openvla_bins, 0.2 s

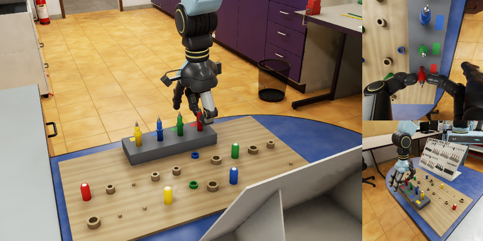R 53 -9 991, 6 85 53, -38 -47 80, 17, tips 0 -23 157, 30 100 174, 0 17 160, -30 100 174. Camera 566, -3 -87 -49

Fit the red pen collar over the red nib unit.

128 128 128 128 128 128 38 128 125 128 128 129 127 128 132 128 128 129 127
